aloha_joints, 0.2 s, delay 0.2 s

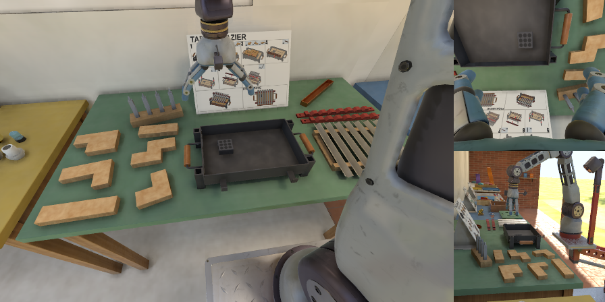R joints -17 14 106 -1 59 -72, 771 142 217, 3 -1 -100, 0 100 -1, 126, tips 18 -91 136, 18 91 136, -18 91 136, -18 -91 136. Torso joints 355. Base. Camera 308 179 503, 65 -9 -76, -14 -99 0
[-0.302, 0.236, 1.848, -0.019, 1.035, -1.259, 1.00, 0.018, -0.091, 0.136, 0.018, 0.091, 0.136, -0.018, 0.091, 0.136, -0.018, -0.091, 0.136, 0.355, 0.000, 0.000, 0.000]

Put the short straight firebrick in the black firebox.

[-0.430, 0.380, 1.708, -0.026, 1.009, -1.135, 1.00, 0.018, -0.090, 0.136, 0.018, 0.091, 0.136, -0.018, 0.091, 0.136, -0.018, -0.091, 0.136, 0.355, 0.000, 0.000, 0.000]
